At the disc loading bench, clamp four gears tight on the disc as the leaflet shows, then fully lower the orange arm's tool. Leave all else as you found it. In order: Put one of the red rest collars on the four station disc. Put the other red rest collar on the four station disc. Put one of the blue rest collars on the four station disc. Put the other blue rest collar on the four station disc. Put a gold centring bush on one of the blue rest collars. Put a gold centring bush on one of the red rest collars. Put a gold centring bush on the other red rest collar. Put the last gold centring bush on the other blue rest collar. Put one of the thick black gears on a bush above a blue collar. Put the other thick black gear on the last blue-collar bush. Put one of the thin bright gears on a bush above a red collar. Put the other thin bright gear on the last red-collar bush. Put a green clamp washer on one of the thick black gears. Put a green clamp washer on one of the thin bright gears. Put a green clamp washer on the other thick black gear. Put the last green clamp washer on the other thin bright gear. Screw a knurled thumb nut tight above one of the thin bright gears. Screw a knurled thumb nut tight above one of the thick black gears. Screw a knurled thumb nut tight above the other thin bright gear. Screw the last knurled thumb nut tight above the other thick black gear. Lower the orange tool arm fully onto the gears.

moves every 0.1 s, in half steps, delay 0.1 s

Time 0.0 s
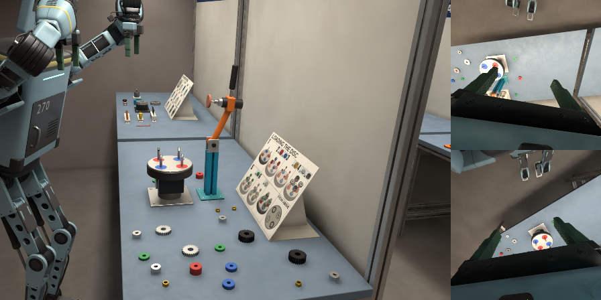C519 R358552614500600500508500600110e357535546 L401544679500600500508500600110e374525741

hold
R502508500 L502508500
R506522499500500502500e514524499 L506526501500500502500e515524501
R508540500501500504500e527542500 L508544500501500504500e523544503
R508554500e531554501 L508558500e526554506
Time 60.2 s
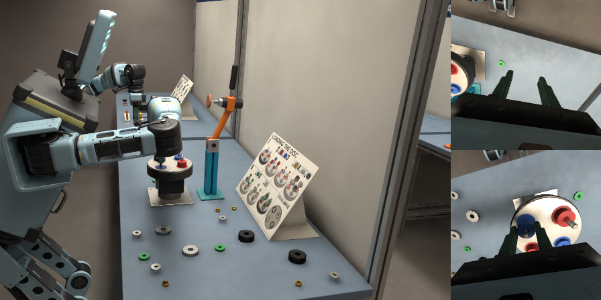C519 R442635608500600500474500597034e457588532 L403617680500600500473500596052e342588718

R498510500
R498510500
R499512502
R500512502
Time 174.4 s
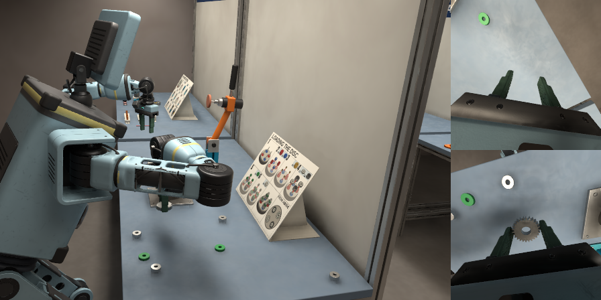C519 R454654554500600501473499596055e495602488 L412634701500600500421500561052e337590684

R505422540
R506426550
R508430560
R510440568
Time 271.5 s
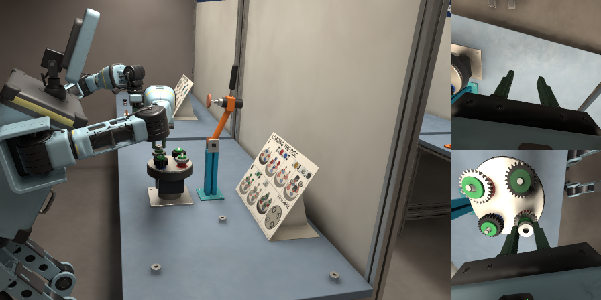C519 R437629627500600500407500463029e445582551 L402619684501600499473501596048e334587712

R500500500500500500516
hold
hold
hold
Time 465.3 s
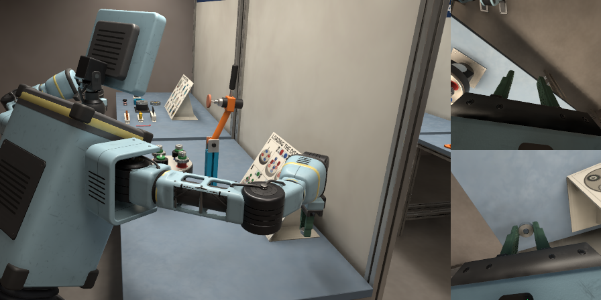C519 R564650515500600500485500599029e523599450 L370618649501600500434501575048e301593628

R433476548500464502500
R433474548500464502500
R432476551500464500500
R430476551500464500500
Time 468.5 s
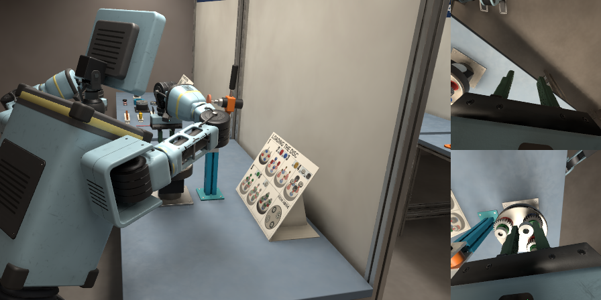C519 R447622605500600500406500465029e493582543 L369618649501600500434501575048e301593628

R475502518
R488500509
hold
hold
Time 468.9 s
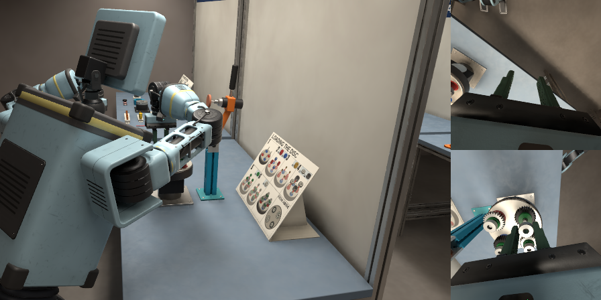C519 R442622608500600500406500465029e487582547 L370619649501600500434501575048e301593628

hold
R502504500
R502510500
R503514497
R503516497
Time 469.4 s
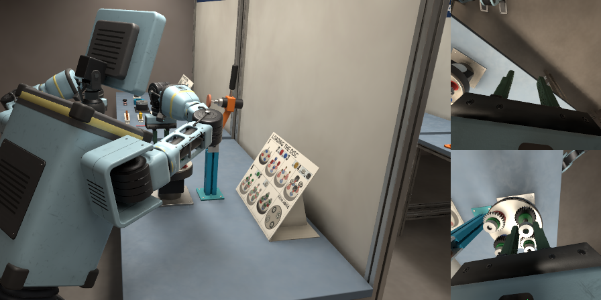C519 R442623608500600500406500465029e488582547 L370618649501600500434501575048e301593628

R503514497
R501510498498500500500
hold
hold
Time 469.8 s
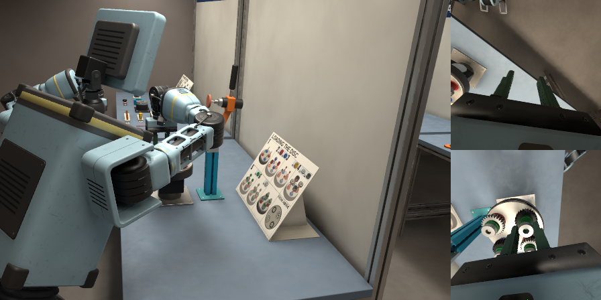C519 R443626607500600500406500465029e489584547 L370618649501600500434501575048e301593628

hold
R500500500
R500504502
R500506502
R500506500
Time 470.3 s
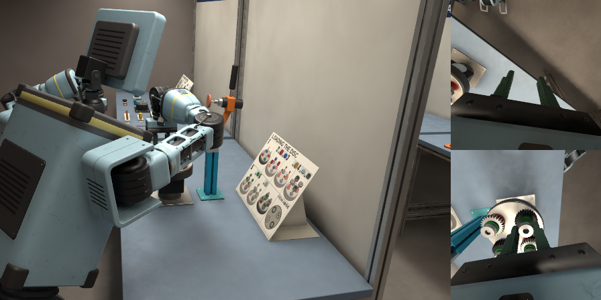C519 R443627608500600499406500465029e489584547 L370618649501600500434501575048e301593628

R500506500
R500504500
R500504500
R500504500
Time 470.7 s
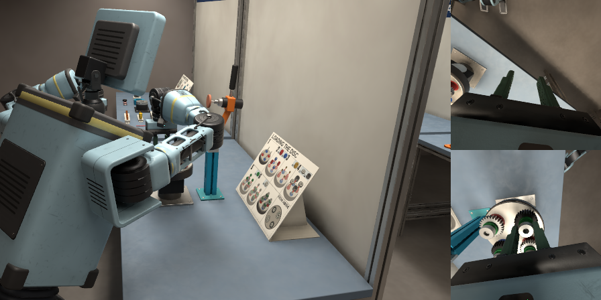C519 R443628608500600500406500465029e489585547 L370618649501600500434501575048e301593628

R500504500
hold
R500506500
hold
R500504500
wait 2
R500504500500510500500
R500504500500524500500
R500504500500542500500
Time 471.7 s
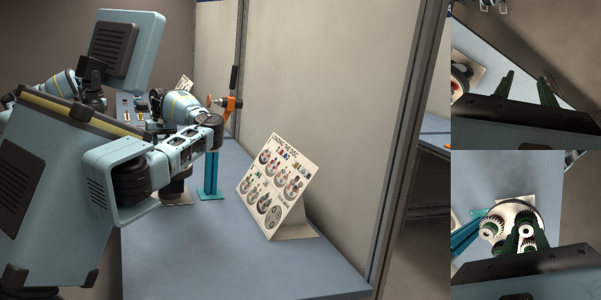C519 R443628607500600500405500467029e489585547 L370618649501600500434501575048e301593628

R500504500500562500500
R500504502500574500500
R500504502500580500500
R502504501500582500500
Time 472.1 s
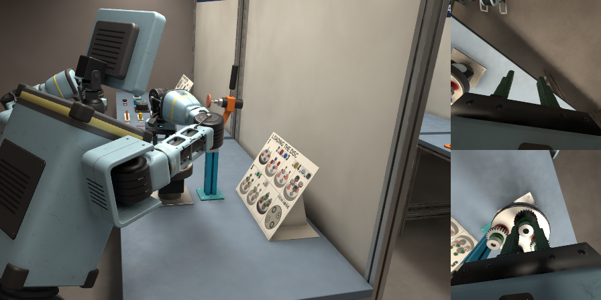C519 R443628607500600500400500508029e489584547 L370618649501600500434501575048e301593628

R502504501500584500500
R502504501500584498500
R502504501500584498500
R502504500500584500500
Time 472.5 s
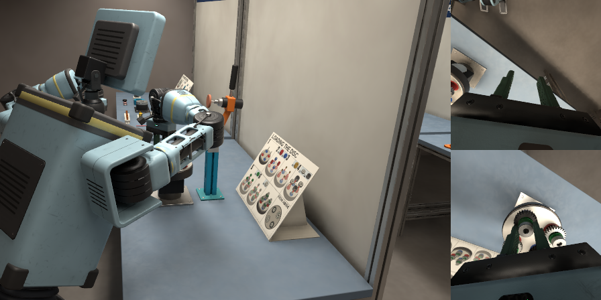C519 R443628608500600500423500564029e489583547 L369618649501600500434501575048e301593628

R502504500500584500500
R502504500500582498500
R504504499500582498500
R504504499500584500500
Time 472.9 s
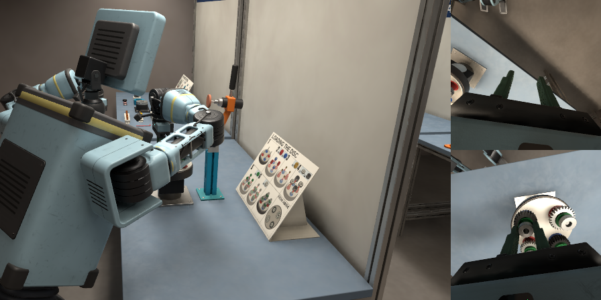C519 R442628608500600500473500596029e489582546 L369618649501600500434501575048e301593628

R504504499500584500500
R504504499498584499500
R504504499498582499500
R503504497500584500500
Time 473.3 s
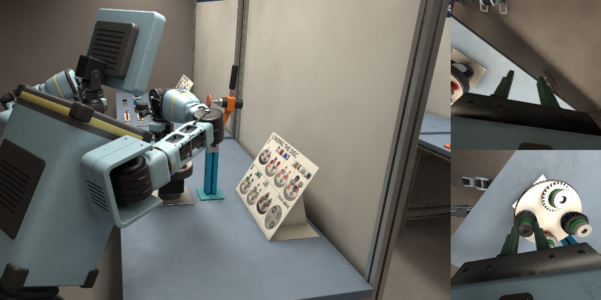C519 R443628608500600500533500594029e489581546 L369619649501600500434501575048e301593628

R503504497500584500500
R503506497498582499500
R503504497498582499500
R503504497498584500500
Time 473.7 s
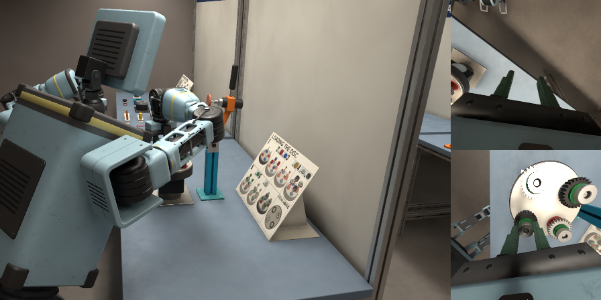C519 R443628608500600501581500558029e489579546 L369619649501600500434501575048e301593628

R501504498498584500500
R501504498498584500500
R501504498498582500500
R501504498498584500500
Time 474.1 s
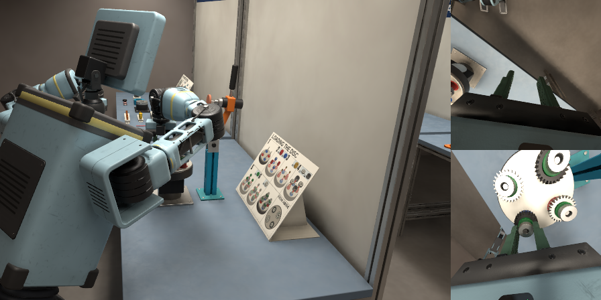C519 R443628608500600501600500501029e488577545 L370618649501600500434501575048e301593628

R501506496498584500500
R501504498498582500500
R501504498498582500500
R500504498498582500500
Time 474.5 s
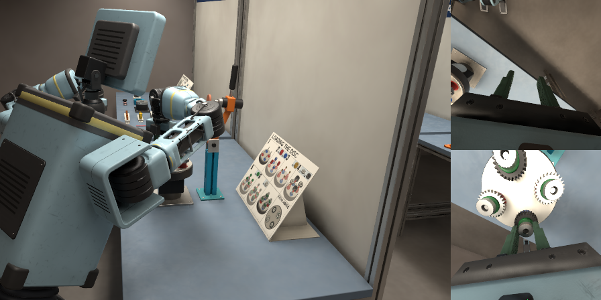C519 R443628608500600500582500443029e488575545 L370619649501600500434501575048e301593628

R500504498498582500500
R500504498500584500500
R500506498500584500500
R500504498498582500500
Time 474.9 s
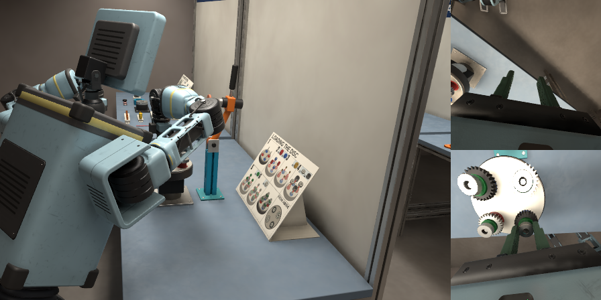C519 R443628608500600500535500406029e487573544 L370618649501600500434501575048e301593628

R500504498498580500500
R500504498500580500500
R500504498500568500500
R500504500498550500500
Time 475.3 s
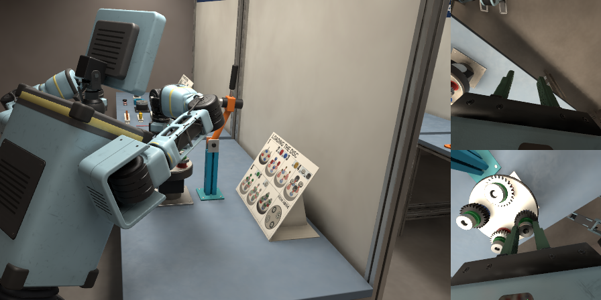C519 R443628608500600500476500403029e486570544 L370618649501600500434501575048e301593628

R500506500498530500500
hold
hold
R500500502500500500515
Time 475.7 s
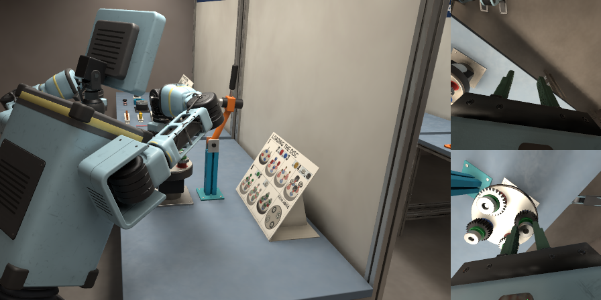C519 R443628608500600500453500412029e486569544 L369618649501600500434501575048e301593628

R500500502500500500509
hold
hold
R500500498
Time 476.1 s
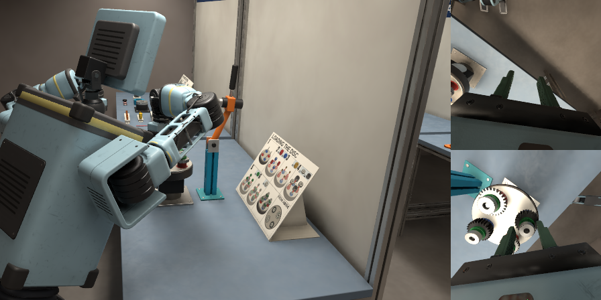C519 R443628608500600500453500412044e486569544 L370618649501600500434501575048e301593628

hold
R500500500500500500504
hold
hold
R500502500500490500500
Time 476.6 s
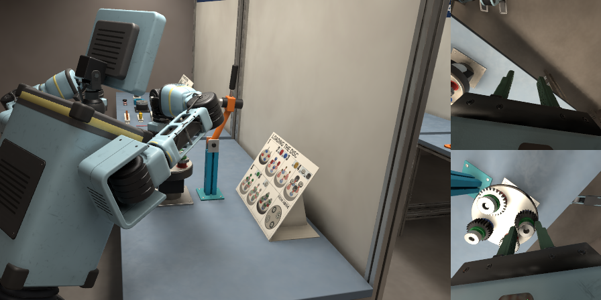C519 R443628608500600500453500412038e486569544 L370618649501600500434501575048e301593628

R500504500500478500500
R500504500500466500500
R500502500500458500500
R500500500500442500500
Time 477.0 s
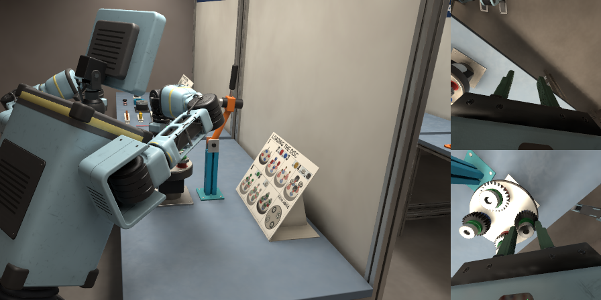C519 R443629608500600500471500404038e486570544 L370618649501600500434501575048e301593628

R500500498500422500500
R500500500500406500500
R500500500500398500500
R500500500500394500500
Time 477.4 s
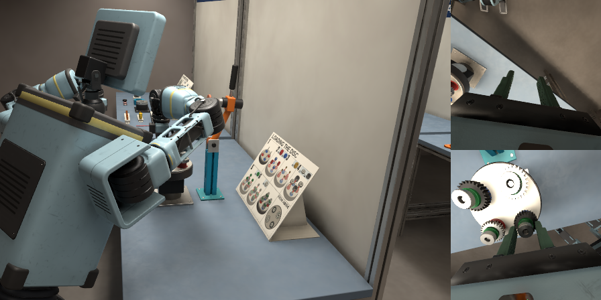C519 R443629608500600500531500405038e487573544 L370618649501600500434501575048e301593628

R500500500500392500500
R500500500500392500500
R500500500500392500500
R500502500500392500500
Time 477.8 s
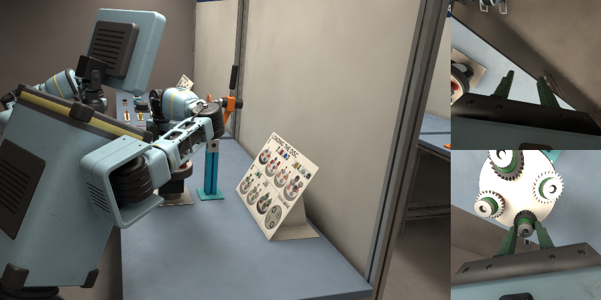C519 R443629608500600500590500456038e488577545 L370618649501600500434501575048e301593628

R500500500500394500500
R500500500500392500500
R500500500500390500500
R500500500500392500500
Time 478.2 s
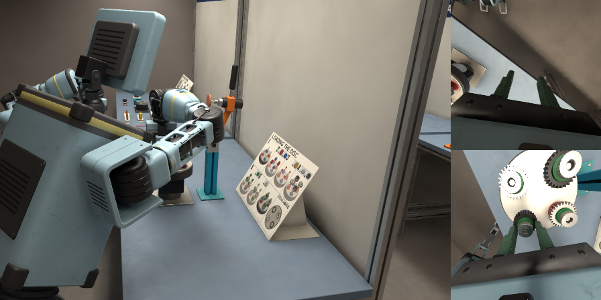C519 R443629608500600500594500534038e489580546 L370618649501600500434501575048e301593628

R500500500500392502500
R500500500500392502500
R500500500500392500500e502504500
R500500500500392500500
